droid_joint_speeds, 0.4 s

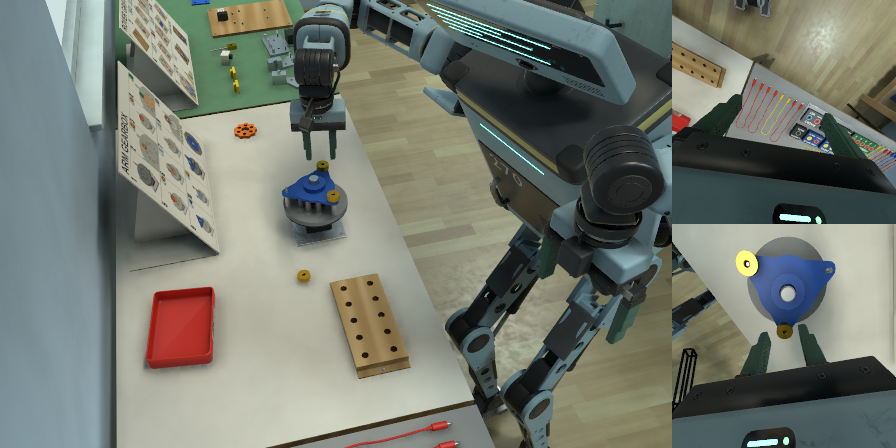R joints 143 77 -109 130 -80 92 -8, 366 -343 990, 0 1 -100, 87 -49 -1, 40. L joints 19 125 37 107 -48 102 -145, 366 361 1222, 0 0 -100, 0 100 0, 110. Torso joints 414. Base. Camera 885 712 1894, -33 -64 -69, -87 49 -4

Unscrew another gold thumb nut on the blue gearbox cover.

[-0.18, 0.11, -0.08, 0.07, -0.23, -0.16, 0.14, 0.64, 0.01, 0.00, 0.00, 0.01, 0.00, 0.00, 0.01, 0.00, 0.000, 0.000, 0.000, 0.000]
